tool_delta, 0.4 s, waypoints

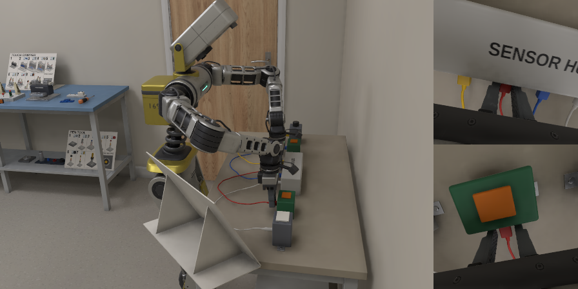R 170 763 1333, 7 100 -2, -22 0 -98, 29. L 234 761 1618, 7 100 -2, -23 -1 -97, 19. Base. Camera 806, -1 37 93, 100 4 0

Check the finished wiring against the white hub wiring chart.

R498500488500500500505 L497498488500499500515 B500500500
